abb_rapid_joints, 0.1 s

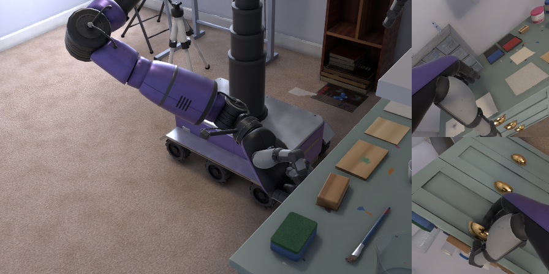R joints 2 76 -38 113 -42 -47 -62, 731 -721 161, 91 -19 38, 37 -8 -93, 22, tips 29 48 195, 29 117 198, 11 76 130, -17 71 115, -38 69 104. L joints 93 3 -78 93 49 -100 82, 752 -136 356, 0 0 -100, -100 0 0, 168, tips 26 19 216, 37 -182 218, 7 -183 219, -22 -184 213, -49 -181 180. Torso joints 351. Camera 1124 -1505 979, -54 58 -61, 76 65 -6
T_ROB_R: MoveAbsJ [2.4,75.9,-37.9,112.7,-42.0,-46.7,-61.8], vmax, fine, tool0;
T_ROB_R: g_MoveTo 22.4;
T_ROB_R: Set_thumb [28.7,47.8,195.5];
T_ROB_R: Set_index [29.3,116.7,198.0];
T_ROB_R: Set_middle [10.9,76.2,129.9];
T_ROB_R: Set_ring [-17.2,70.7,115.4];
T_ROB_R: Set_little [-37.7,68.7,104.4];
T_ROB_L: MoveAbsJ [92.7,2.6,-77.7,93.1,49.0,-99.6,82.3], vmax, fine, tool0;
T_ROB_L: g_MoveTo 168.0;
T_ROB_L: Set_thumb [26.4,18.6,216.2];
T_ROB_L: Set_index [36.8,-182.5,218.3];
T_ROB_L: Set_middle [7.0,-183.1,219.2];
T_ROB_L: Set_ring [-21.9,-184.0,212.8];
T_ROB_L: Set_little [-49.0,-180.9,180.0];
Set_torso [351.0];

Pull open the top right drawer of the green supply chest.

T_ROB_R: MoveAbsJ [2.4,77.0,-37.6,113.7,-41.2,-47.2,-61.8], vmax, fine, tool0;
T_ROB_R: g_MoveTo 22.1;
T_ROB_R: Set_thumb [29.4,47.4,196.1];
T_ROB_R: Set_index [29.0,117.0,197.8];
T_ROB_R: Set_middle [10.7,76.7,130.5];
T_ROB_R: Set_ring [-17.3,70.5,116.3];
T_ROB_R: Set_little [-37.4,68.8,104.4];
